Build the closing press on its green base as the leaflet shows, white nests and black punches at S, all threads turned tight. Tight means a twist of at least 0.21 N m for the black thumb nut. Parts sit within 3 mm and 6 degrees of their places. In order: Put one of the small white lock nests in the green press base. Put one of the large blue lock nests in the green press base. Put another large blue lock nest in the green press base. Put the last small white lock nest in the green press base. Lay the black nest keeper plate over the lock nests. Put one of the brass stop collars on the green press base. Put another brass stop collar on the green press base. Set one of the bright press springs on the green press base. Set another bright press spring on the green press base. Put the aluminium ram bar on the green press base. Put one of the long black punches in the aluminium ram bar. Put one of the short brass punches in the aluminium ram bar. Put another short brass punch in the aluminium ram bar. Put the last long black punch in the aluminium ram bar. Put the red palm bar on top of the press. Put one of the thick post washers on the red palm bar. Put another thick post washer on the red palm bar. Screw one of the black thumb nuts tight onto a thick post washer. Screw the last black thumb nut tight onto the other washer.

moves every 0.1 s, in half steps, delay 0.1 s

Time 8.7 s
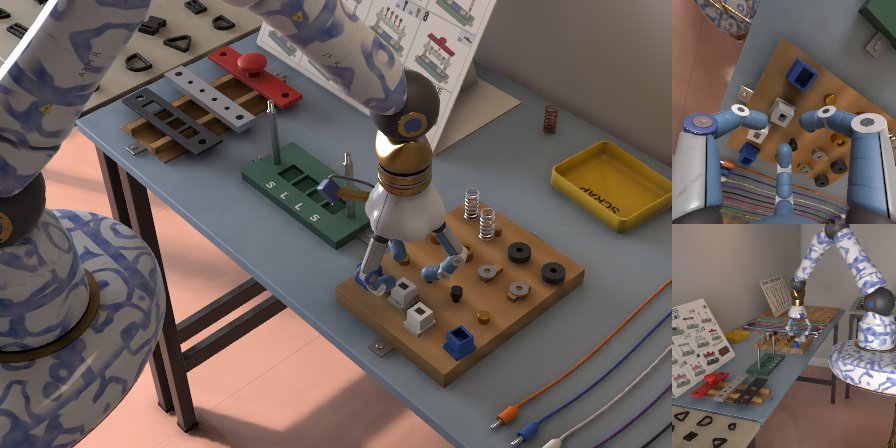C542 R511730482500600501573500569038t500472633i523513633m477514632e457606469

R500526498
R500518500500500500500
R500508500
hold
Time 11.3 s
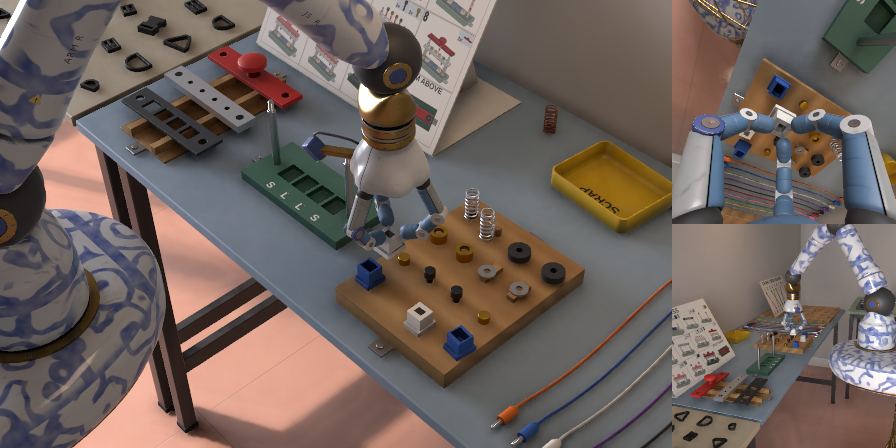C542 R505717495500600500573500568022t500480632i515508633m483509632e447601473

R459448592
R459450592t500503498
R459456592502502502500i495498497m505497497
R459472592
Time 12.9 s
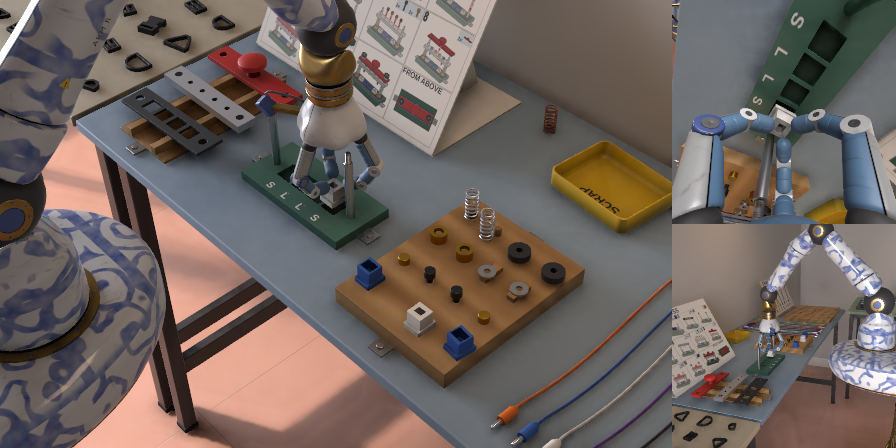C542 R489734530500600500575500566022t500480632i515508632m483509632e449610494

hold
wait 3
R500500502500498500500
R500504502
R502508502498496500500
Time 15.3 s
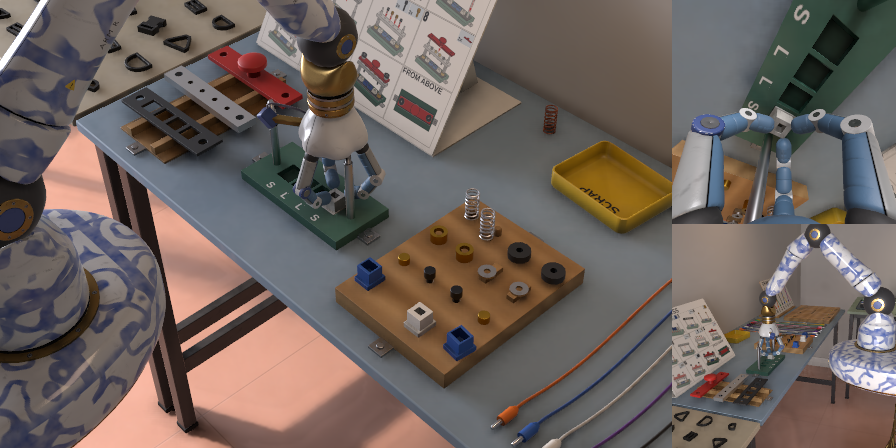C542 R489738530500600498573501568023t500479633i516509632m483509632e451612496

Rt500493500i508505500m494504500
Rt500495500
Rm496503500
hold
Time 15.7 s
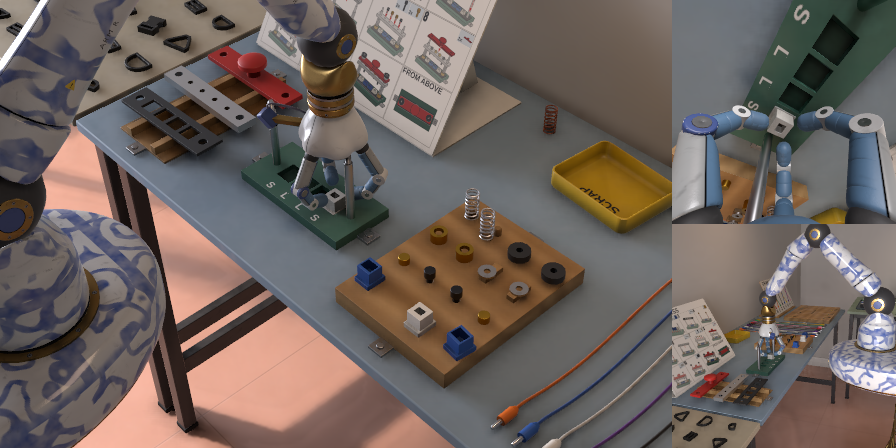C542 R489738530500600498573501568037t500473633i523513632m477513632e451612496

hold
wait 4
R500484500
R500464500
R500436498
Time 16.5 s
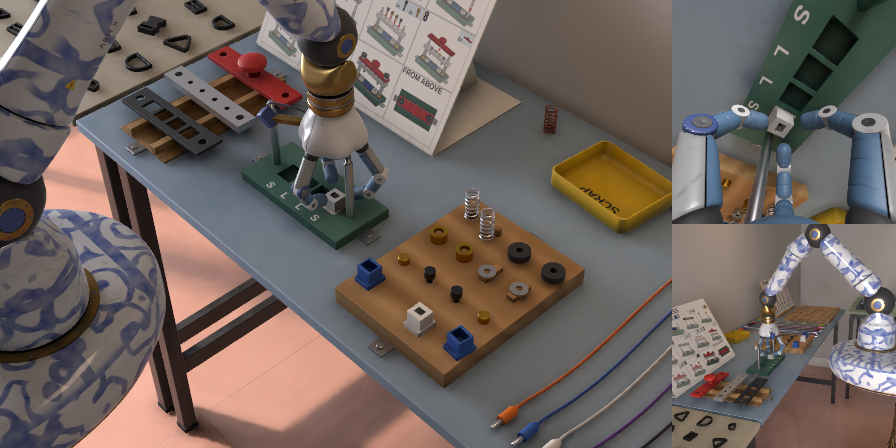C542 R489737530500600498573501568038t500473633i524514632m476513632e451612495

R500414500
R500404498
R500408494
R507428476
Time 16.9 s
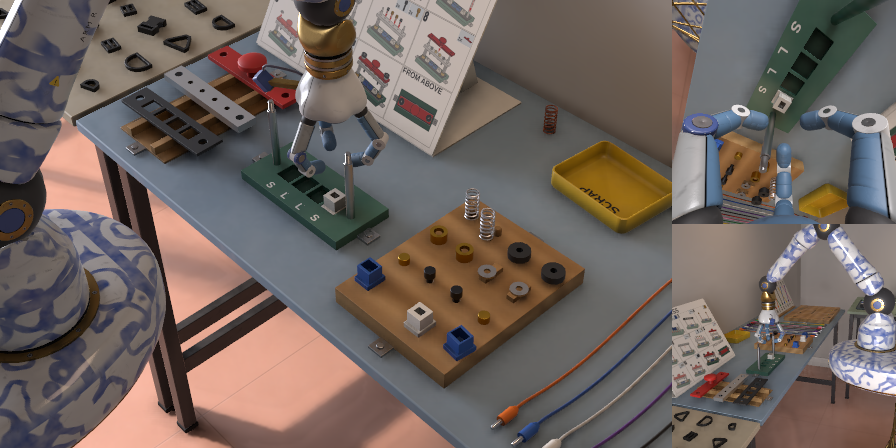C542 R489719530500600499573501568038t500473633i524514632m476513632e442602488

R512452457
R520478429500504500500
R525494411
R527510401500504500500
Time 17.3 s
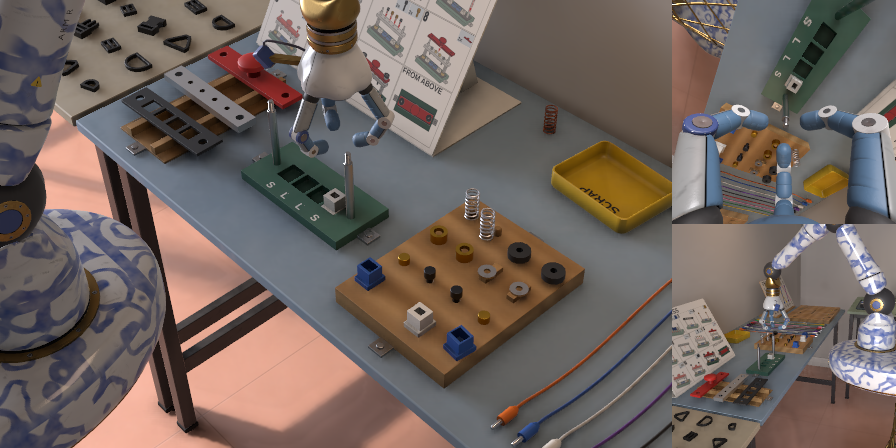C542 R492710521500600499574501568039t500473633i524514632m476513632e440599482

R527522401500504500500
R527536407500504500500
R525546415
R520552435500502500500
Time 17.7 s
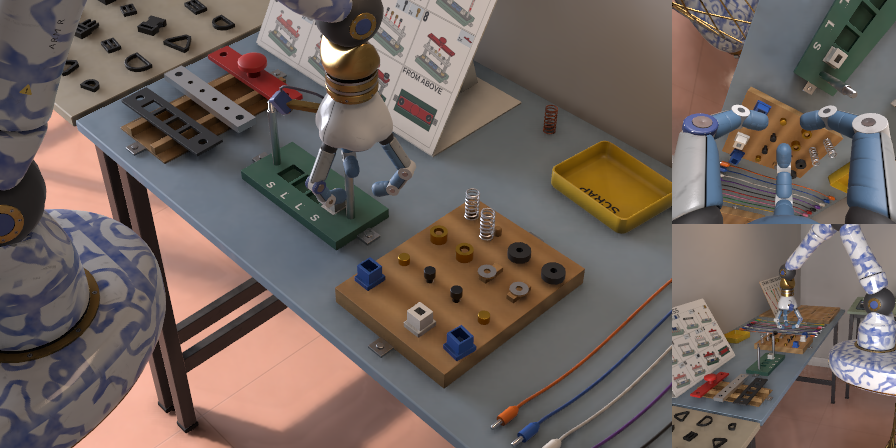C542 R498716499500600500576500565039t500473633i524514632m476513632e444599474

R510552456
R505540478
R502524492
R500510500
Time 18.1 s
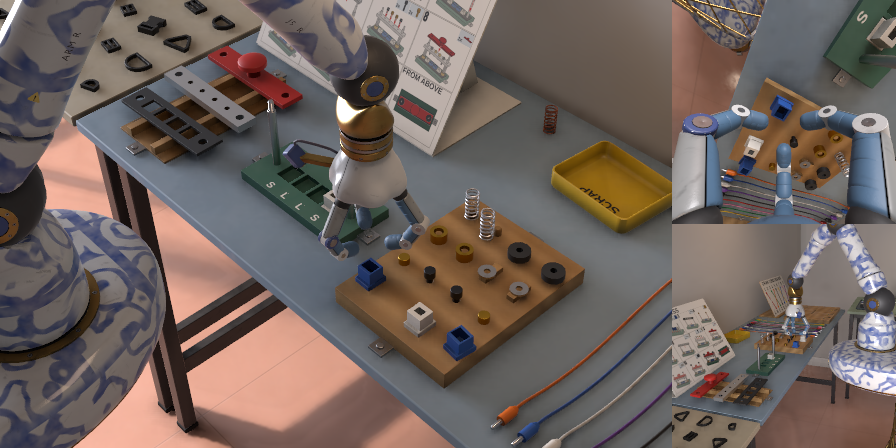C542 R501725491499600500576500565039t500473633i524514632m476513632e449602473

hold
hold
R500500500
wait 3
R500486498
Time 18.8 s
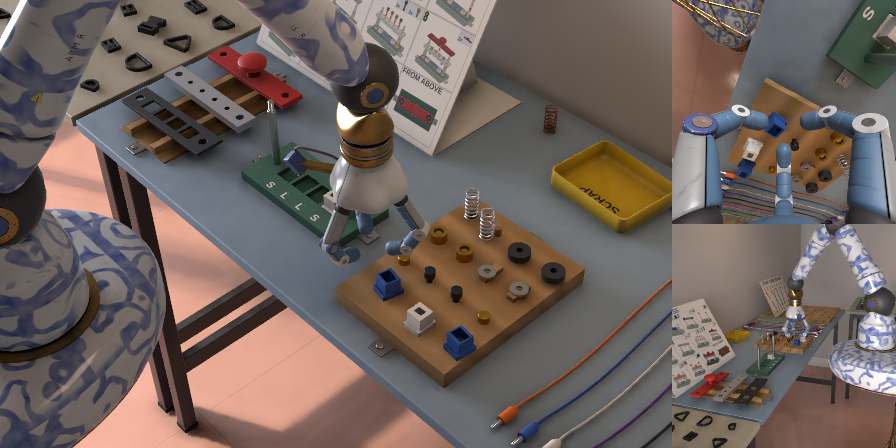C542 R501726491500600500576500565039t500473633i524514632m476513632e450602473

R502474498500502500500
R506472492500508500500
R513480487500514500500
R519490483500522500500
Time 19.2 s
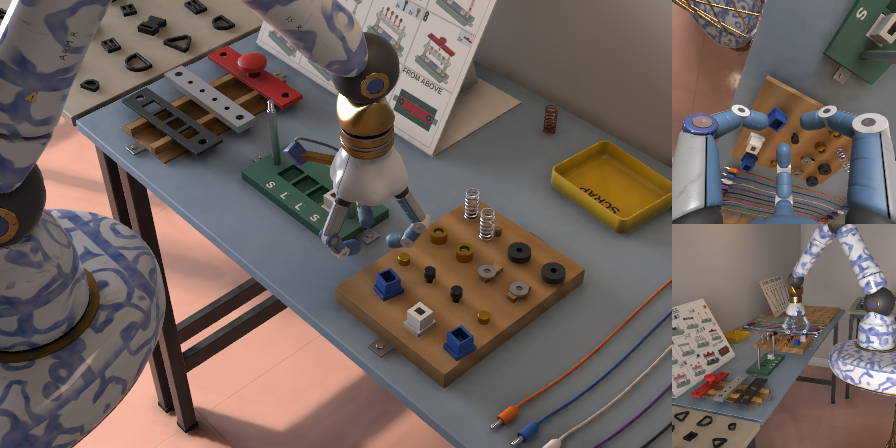C542 R501722490500600500578500563039t500473633i524514632m476513632e447601472

R523500481500528500500
R519516483500522500500
R513526487500510500500
R506524492500504500500
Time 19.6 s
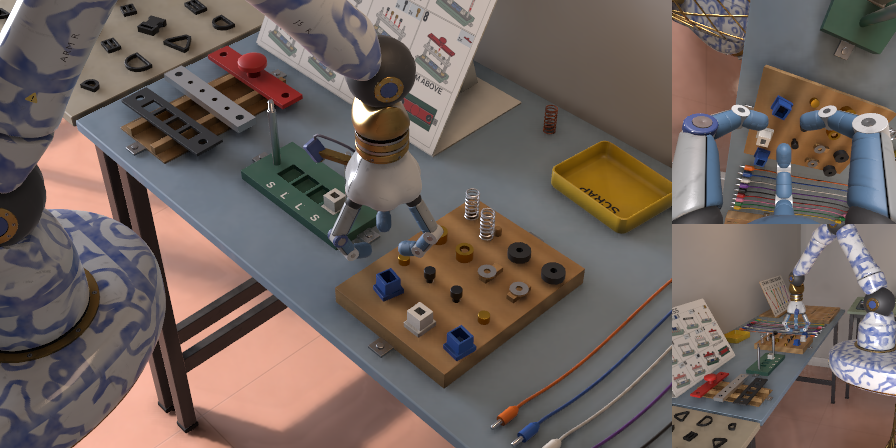C542 R505722486500600500587500550039t500473633i524514632m476513632e449602472

R502518498
hold
hold
R500500500
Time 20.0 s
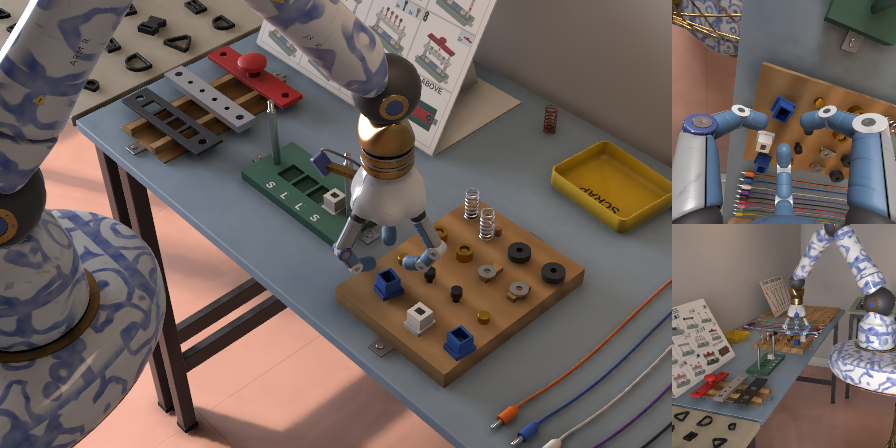C542 R506726486500600500588500548039t500473633i524514632m476513632e452604473

hold
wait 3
R500510500
R500522500500498500500
R500532500
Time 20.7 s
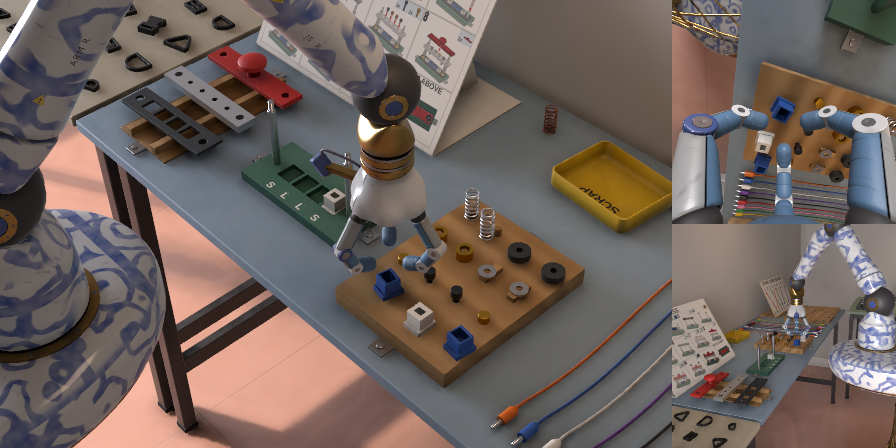C542 R506728486500600500588500548039t500473633i524514632m476513632e454605473

R500532500
R500526500
R500518500
hold
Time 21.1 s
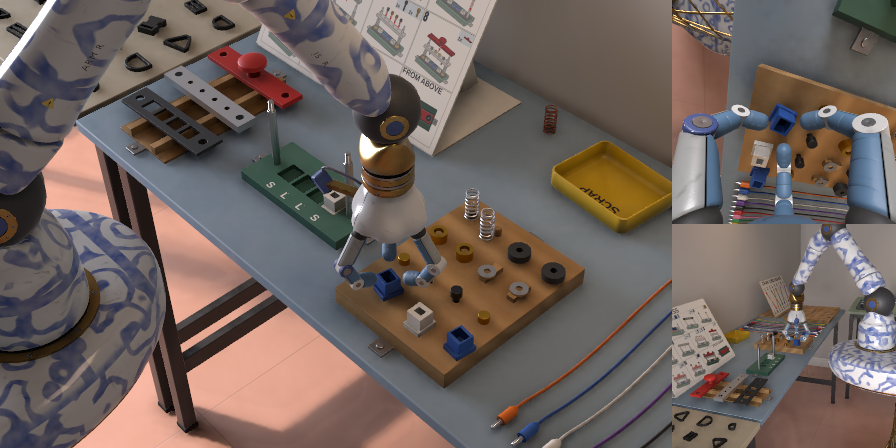C542 R506733486500600500587500549039t500473633i524514632m476513632e457607474

R500502500
hold
Rt500506500i496498500m504498500
hold
Ri496498500m504498500
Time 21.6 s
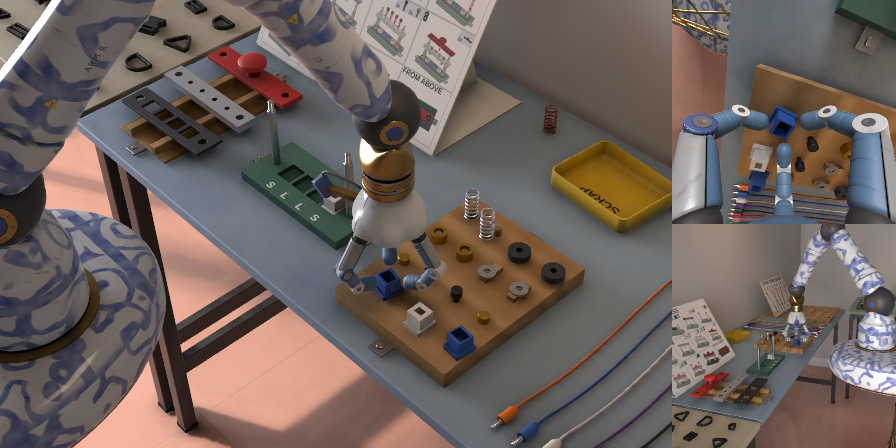C542 R506735486500600500587500549034t500476633i522513632m478513632e457608474

Rt500503500i496498500m504498500
Rt500502500i496498500m504498500
Rt500503500i496498500
Rt500501499i497498499m503498499
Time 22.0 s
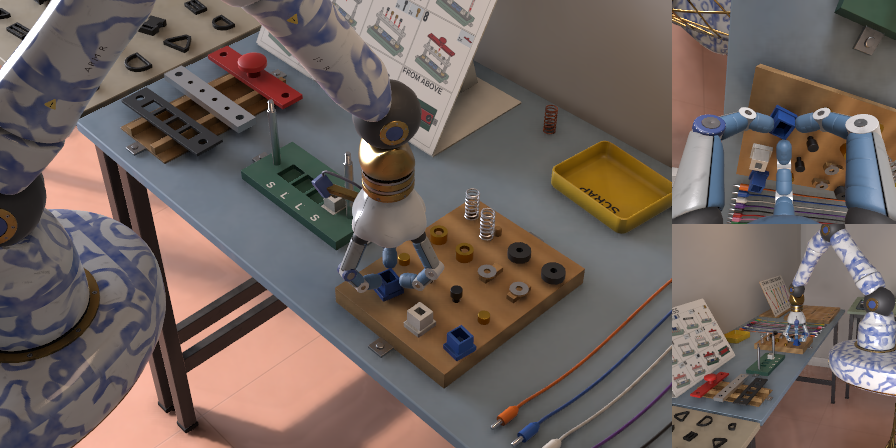C542 R506735486500600500587500549025t500480633i518511633m482510632e457608474

Rt500502498i496497497m504498497
Rt500503498i495497497m505497497
hold
hold
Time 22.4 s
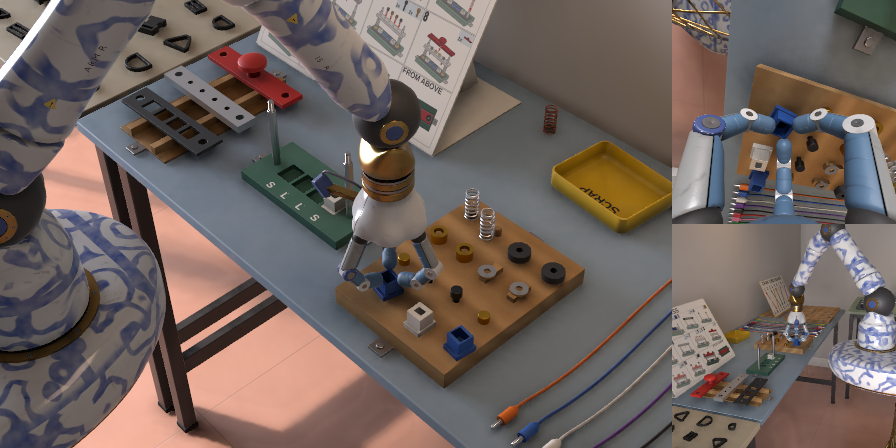C542 R506734486500600500587500549022t500481632i517509632m484509632e457608474

R500484500t500503499i495498498m505497498
R496464506i494497497m506497497
R487448525500498500500t500504498i493497496m507496496
R479438549500494500500t500505497m508496495
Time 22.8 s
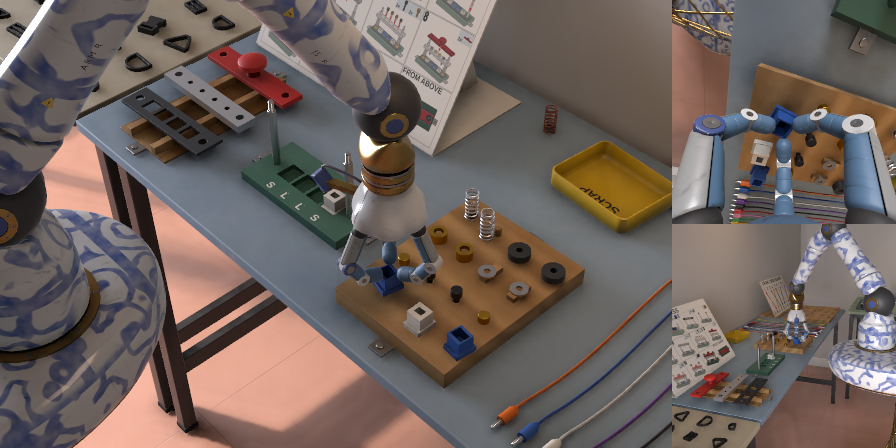C542 R506731486500600500587500549022t500481632i517509632m484509632e455606473

R472434567500490500500i492496495
R468432574500490500500t500506497i491495495m509495495
R464432578500490500500i491496495
R463434582500490500500t500505497i492496495m508496495
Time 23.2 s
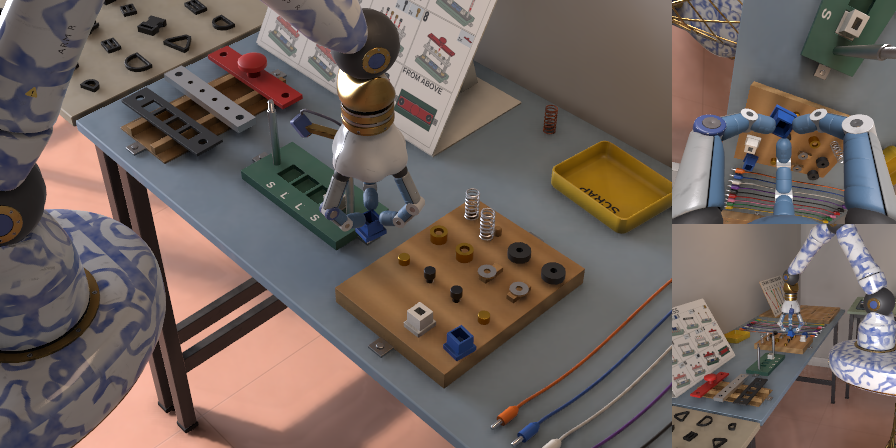C542 R500717498500600500584500554022t500481632i517509632m484509632e444600476

R461446586500490502500
R461460590500490502500t500504498i493497496m507497496
R459482596500488502500i494497496m506497496
R459502596500488500500t500503498
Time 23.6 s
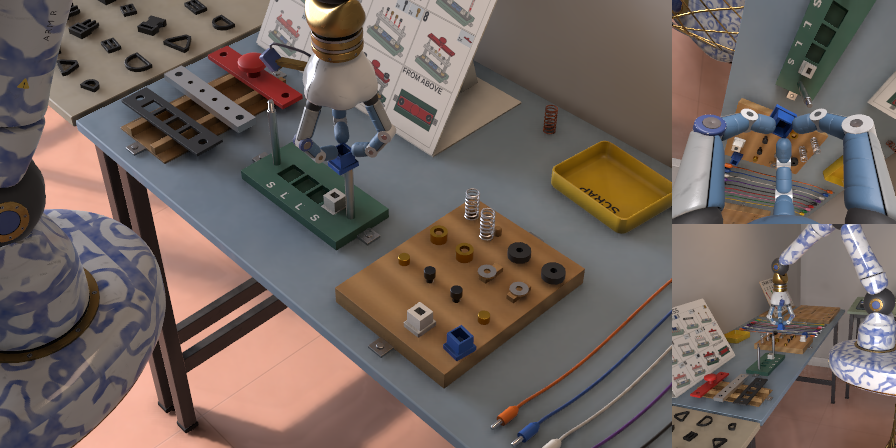C542 R492706516500600500580500560022t500481632i517509632m484509632e436597479

R463530582500490500500i495498497m505497497
R473554561502492500500
R484578535m505498497
R493592514502498500500
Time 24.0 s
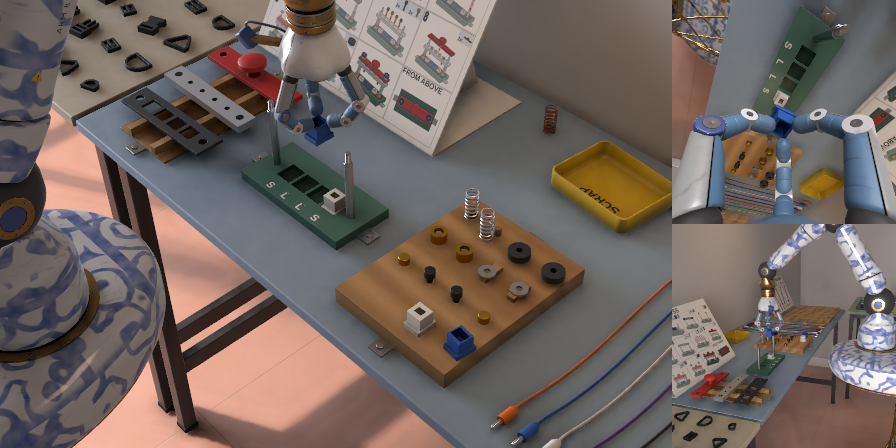C542 R484713535500600499575500566022t500481632i517509632m484509632e439602490

R500592502
R502580498
R500554498
R500532498
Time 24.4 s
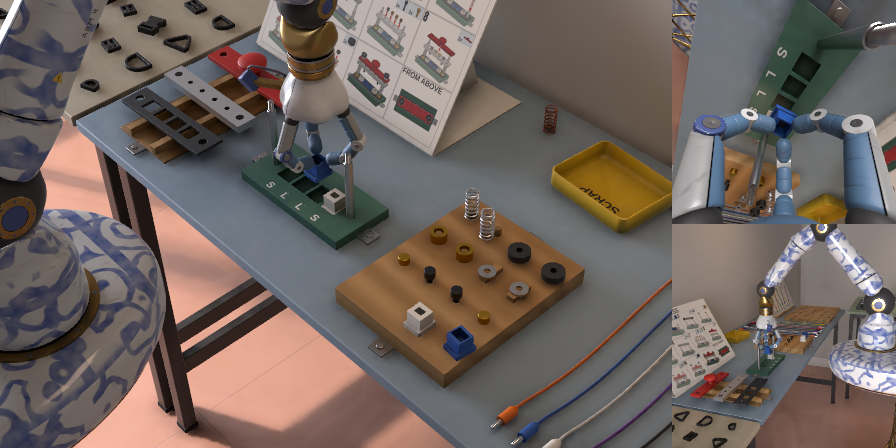C542 R484729536500600500575500566022t500481632i517509632m484509632e445607495

R500514498
hold
hold
hold
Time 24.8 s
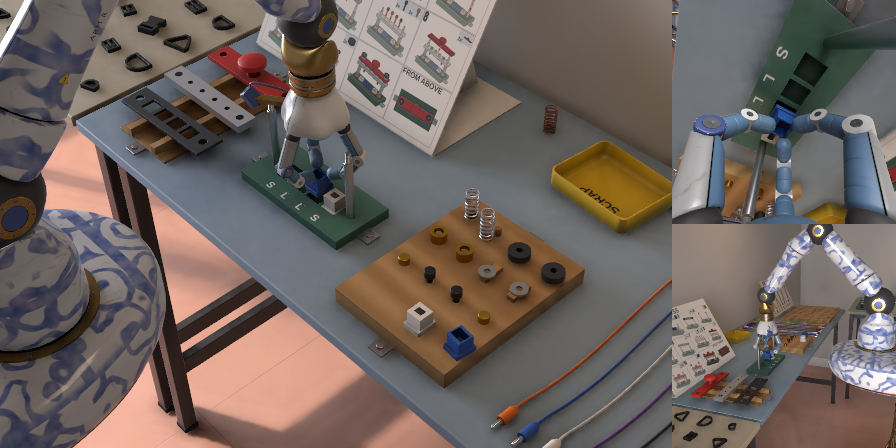C542 R484734535500600500575500566022t500481632i517509632m484509632e447609497

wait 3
R500500500
R502504500500500502500
R502508500500498504500
R502510500500498504500
R500510500
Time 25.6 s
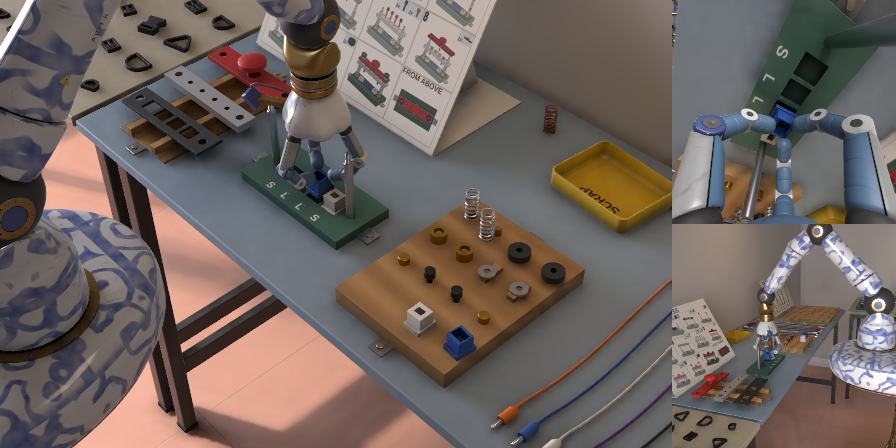C542 R484735535499600500574501567022t500481632i517509632m484509632e448611497

R500510500502500502500
R500510500
R502510500
R500510500
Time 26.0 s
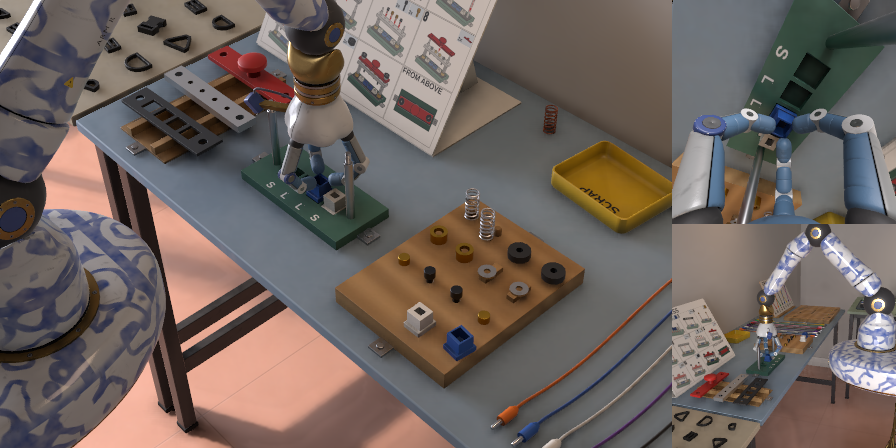C542 R484737535497600501574502567022t500481632i517509632m484509632e450612497

R500508498
R500506498i494498496m506497496
hold
R500500500t500504498i492497496m507496497
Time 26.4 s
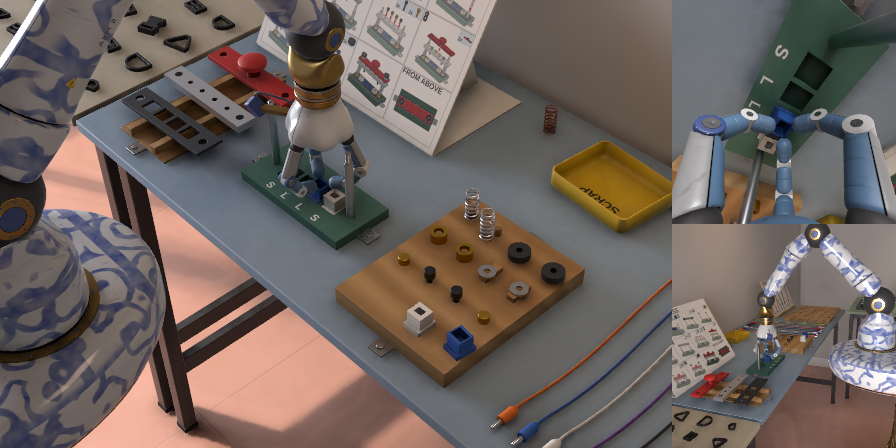C542 R484738535498600501574501567022t500481632i517509632m484509631e450612497

Rt500505497i492497495m507496496
hold
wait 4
Rt500502499i496498498m504498498
Rt500499500i500500501m500500501
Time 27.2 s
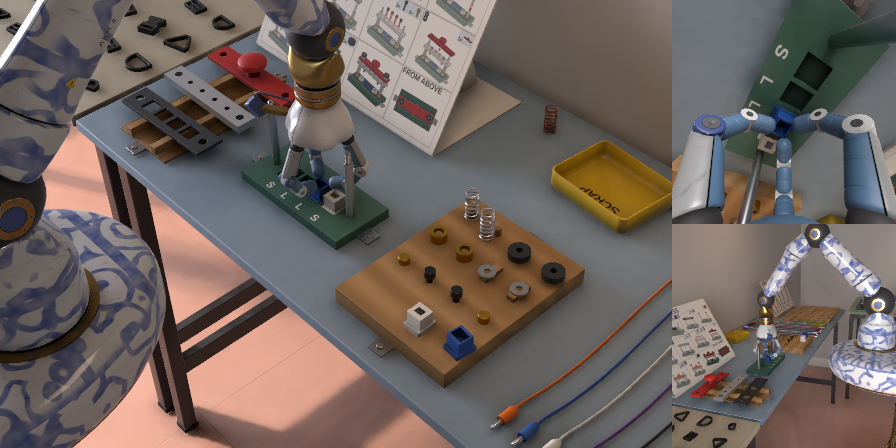C542 R484738535497600501574501567022t500481632i517509632m484509632e450612497

Ri501501500m499501500
Rt500498500i502501500m498501500
Rt500497500i503502500m497502500
Rt500496500i504502500m496502500
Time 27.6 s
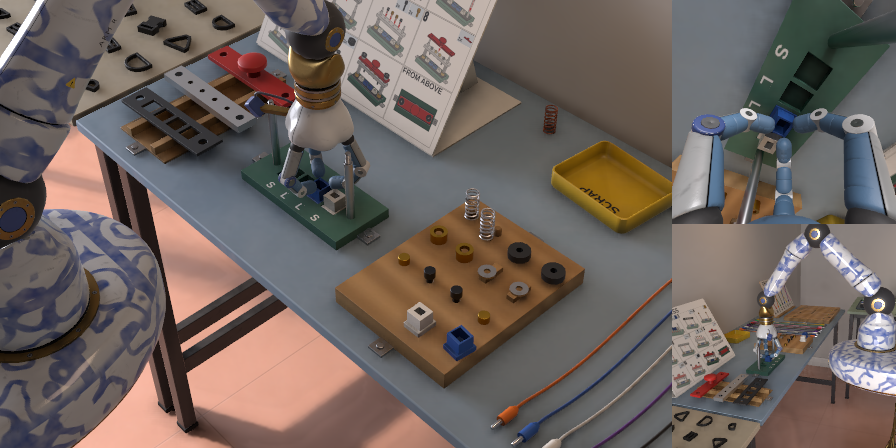C542 R484738535497600501574502567023t500480632i517510633m484509632e450612497

Rt500494500i505503500m492504501
Rm492505501
Ri503502500m492505502
Rm494504502
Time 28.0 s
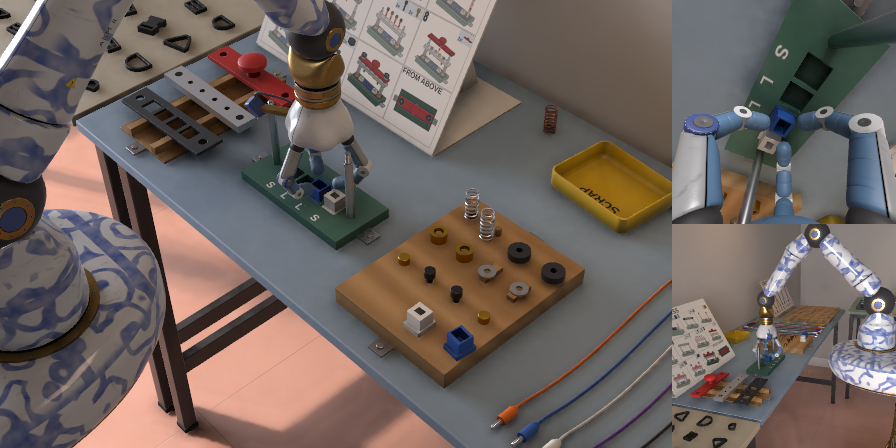C542 R484738535497600501574502567036t500473632i523513633m477513631e450612497

Rm495503502
hold
Rm501500500
Rm503498500
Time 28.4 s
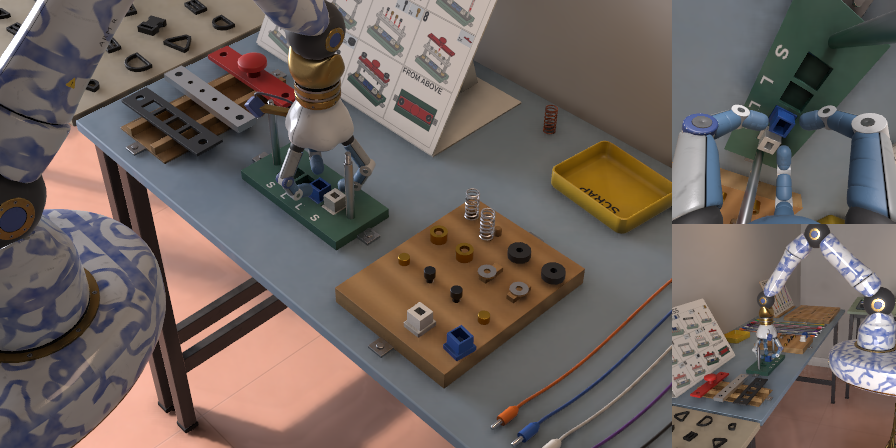C542 R484738535497600501574502567042t500473632i524513633m472516633e450612497

hold
Rm503498500
hold
R500488500
R500470500
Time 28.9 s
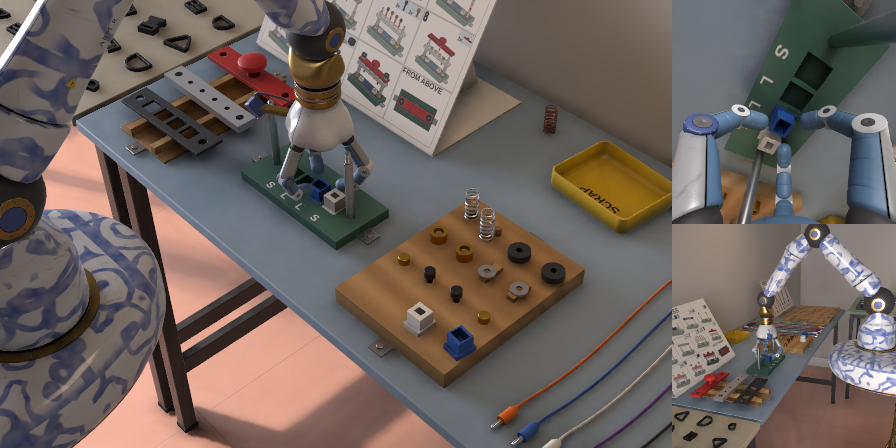C542 R484738535497600501574502567039t500473632i524513633m476514633e450612497

R500442500
R500412500
R500400496
R502404492
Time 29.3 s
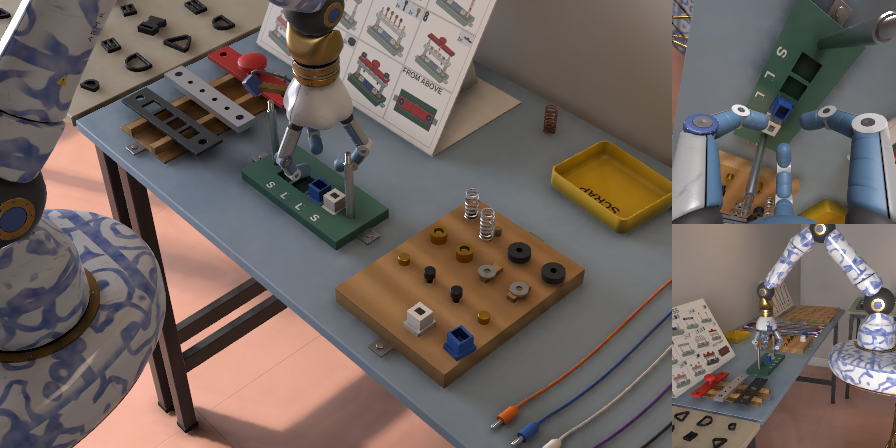C542 R484724535498600501574501567038t500473632i524514633m476513633e443604491

R515426477498502500500
R529454453
R542478428498504500500
R551492411500504500500
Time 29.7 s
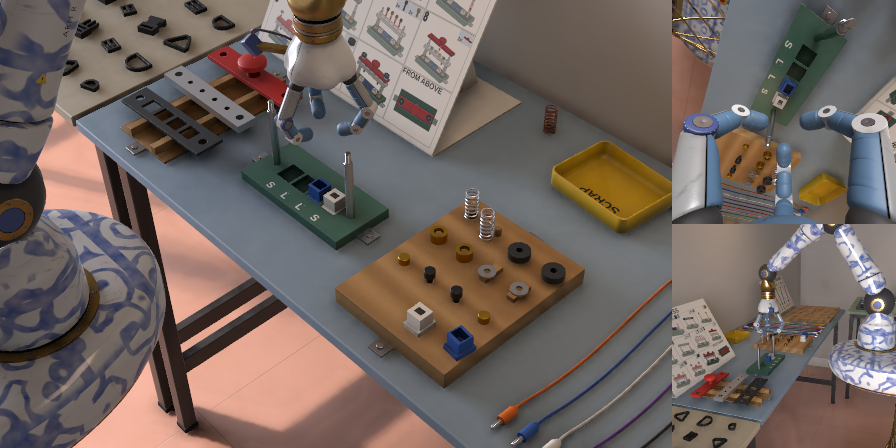C542 R487711530498600500575501566038t500473632i524514633m476513633e440600486

R553500403500506500500
R553504401498506500500
R555508401
R555514401498504498500
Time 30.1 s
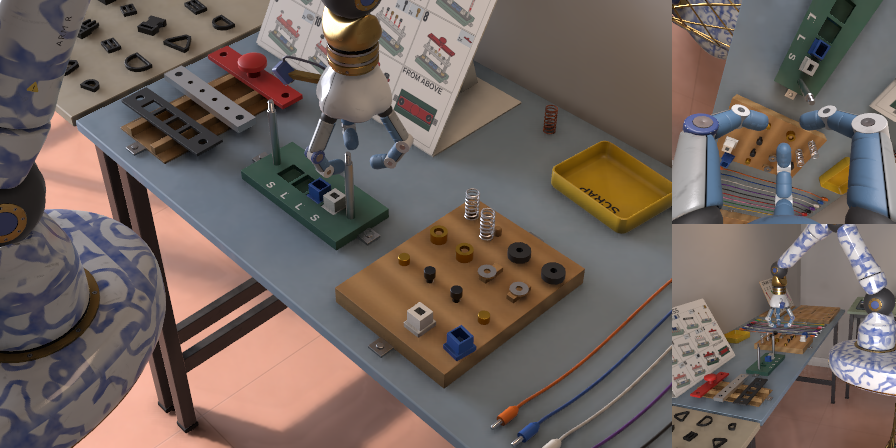C542 R500711508498600500578501563038t500473632i524514633m476513633e444599476

R555520401498506498500
R553522403498506498500
R553522403500506498500
R555522403
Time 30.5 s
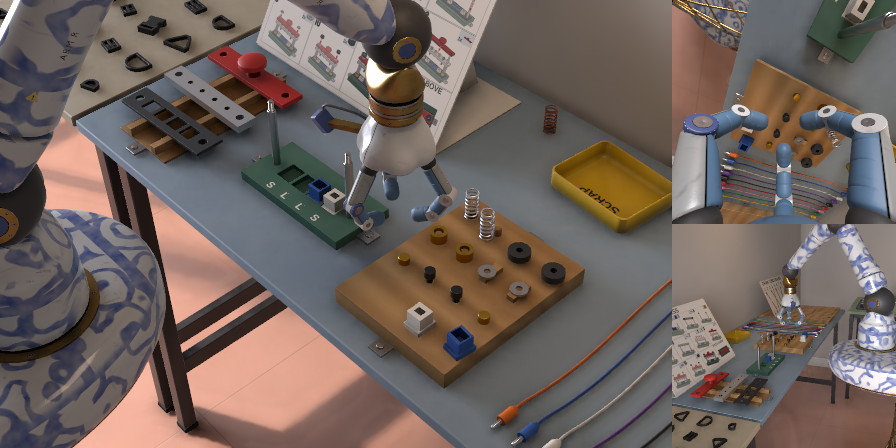C542 R511715488499600500580501560038t500473632i524514633m476513633e451602470

R553522403498504498500
R553520405498506498500
R544524420
R533532440
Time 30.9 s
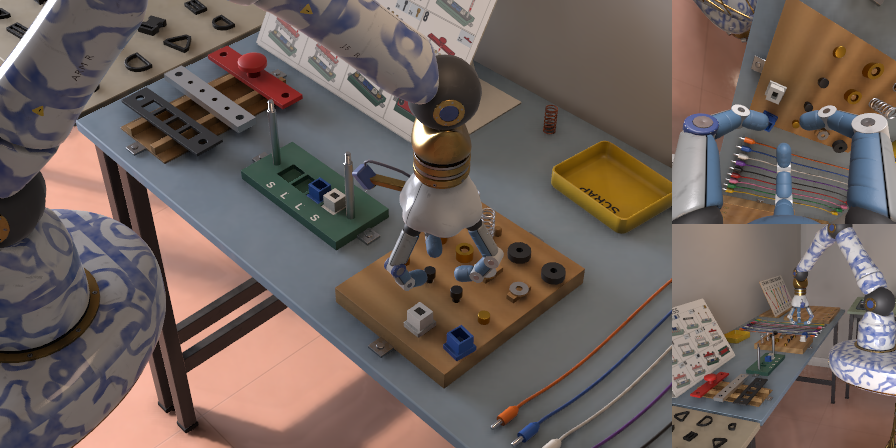C542 R523720467499600500582500557038t500473632i524514633m476513633e459608463

R520534465498502498500
R509528484
R502516496
R498506500
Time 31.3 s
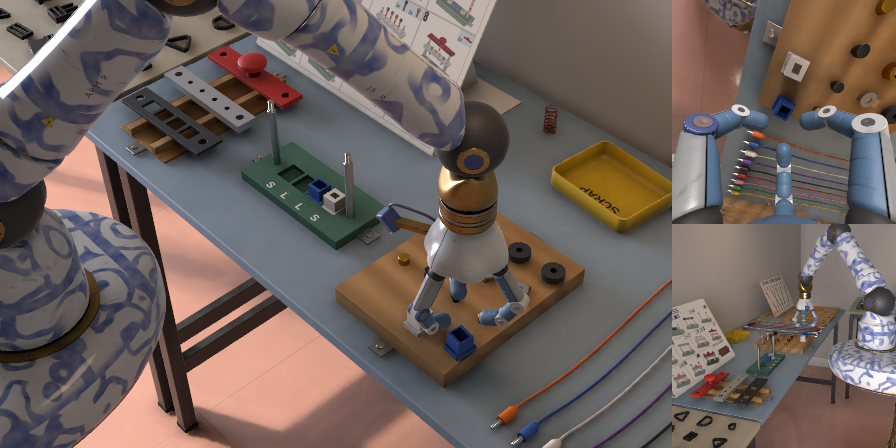C542 R527726461500600500583500556038t500473632i524514633m476513633e463611461

hold
hold
hold
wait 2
R502510502
